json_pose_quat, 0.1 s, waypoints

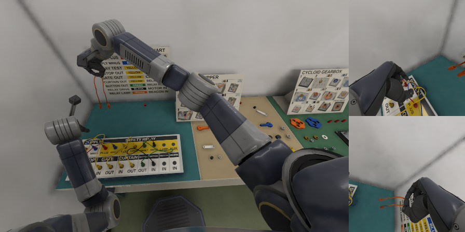R 632 222 390, 21 14 -97, 50 83 23, 0, tips 18 39 107, 19 52 108, 7 45 63, -10 43 56, -22 42 51. L 481 334 223, 41 -12 -91, -27 -96 0, 14, tips 15 -26 124, 15 -68 125, 6 -43 74, -10 -40 66, -21 -39 60. Base. Head -11 52. Camera 109 -13 705, 61 -12 -78, -19 -98 0
{"right": {"position": [0.632, 0.222, 0.390], "rotation": [0.081, 0.272, 0.954, 0.098], "gripper": 0.000, "thumb": [0.018, 0.039, 0.107], "index": [0.019, 0.052, 0.108], "middle": [0.007, 0.045, 0.063], "ring": [-0.010, 0.043, 0.056], "little": [-0.022, 0.042, 0.051]}, "left": {"position": [0.481, 0.334, 0.223], "rotation": [0.030, 0.967, -0.135, 0.216], "gripper": 0.014, "thumb": [0.015, -0.026, 0.124], "index": [0.015, -0.068, 0.125], "middle": [0.006, -0.043, 0.074], "ring": [-0.010, -0.040, 0.066], "little": [-0.021, -0.039, 0.060]}, "base": [0.000, 0.000, 0.000], "head": [-0.192, 0.899]}

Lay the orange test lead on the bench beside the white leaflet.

{"right": {"position": [0.642, 0.235, 0.358], "rotation": [0.083, 0.273, 0.953, 0.101], "gripper": 0.001, "thumb": [0.018, 0.046, 0.103], "index": [0.020, 0.046, 0.105], "ring": [-0.010, 0.041, 0.057], "little": [-0.021, 0.041, 0.052]}, "left": {"position": [0.481, 0.333, 0.223], "rotation": [0.030, 0.967, -0.139, 0.213], "gripper": 0.015, "middle": [0.006, -0.043, 0.075], "ring": [-0.010, -0.040, 0.065]}, "base": [0.000, 0.001, 0.000], "head": [-0.190, 0.898]}
